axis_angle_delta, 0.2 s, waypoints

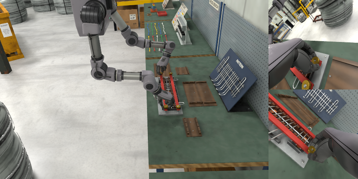R 426 -212 66, 0 1 -100, 98 19 0, 26, tips 15 26 124, 22 66 126, 5 66 126, -12 43 56, -28 40 51. L 418 249 66, 0 0 -100, 64 77 0, 25, tips 16 -24 124, 22 -65 125, 5 -64 125, -12 -43 56, -28 -40 51. Base. Camera 341 -1437 955, -8 85 -52, 100 5 -7

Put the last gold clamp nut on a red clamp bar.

right position: 0.0 -0.2 0.4; rotation: -0.02 -0.01 1.00 22.1; gripper: 2.6; thumb: 0.0 -0.1 0.0; index: 0.0 -0.1 0.0; middle: 0.0 0.1 0.0; ring: 0.0 0.0 0.0; little: 0.0 0.0 0.0
left position: 0.0 0.1 0.3; rotation: 0.00 0.00 1.00 22.1; gripper: 2.6; thumb: 0.0 0.0 0.0; index: 0.0 0.0 0.0; middle: 0.0 -0.2 0.1; ring: 0.0 0.1 0.1; little: 0.0 0.0 0.0
